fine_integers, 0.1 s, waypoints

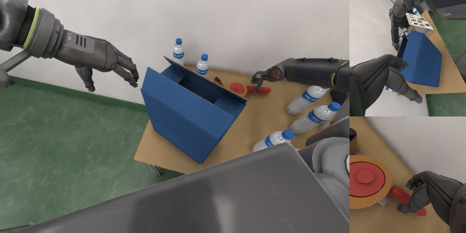R 486 -580 60, -8 4 -100, 92 -39 -9, 50, tips 13 8 105, 18 71 105, 3 71 105, -10 71 102, -23 73 92. L 362 46 397, 16 -1 -99, 10 99 0, 80, tips 12 7 104, 18 -86 105, 4 -86 105, -10 -86 102, -24 -85 87. Base. Head -17 60. Camera 117 -21 630, 48 -15 -87, -29 -96 0
48616,-58003,6003,-25558,-16929,754,4993,1266,814,10475,1773,7068,10509,341,7068,10506,-1021,7080,10182,-2312,7288,9161,36218,4599,39712,1543,29780,-83,8029,1246,717,10425,1801,-8556,10503,363,-8589,10536,-1044,-8602,10215,-2355,-8532,8724,0,0,0,-2969,10453

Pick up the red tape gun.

48587,-57996,1449,-25694,-16751,806,4996,1273,846,10478,1773,7032,10507,339,7054,10504,-1023,7078,10182,-2321,7289,9160,36192,4678,39713,1572,29827,-61,7972,1231,727,10442,1806,-8572,10463,347,-8596,10557,-1035,-8642,10215,-2355,-8533,8725,7,-24,6,-2945,10447
